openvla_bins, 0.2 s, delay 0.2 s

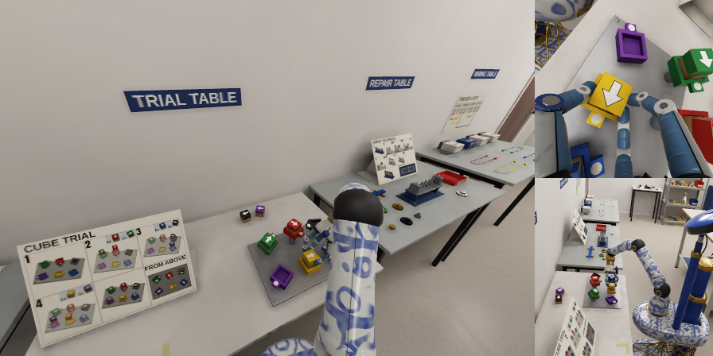R 165 292 709, -59 79 15, -42 -47 78, 35, tips 0 -51 147, 11 6 146, -12 6 146. Base. Camera 679, 0 -87 -50

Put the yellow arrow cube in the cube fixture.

128 130 129 128 128 128 37 128 128 128 128 128 128 128 128 128 128 128 128
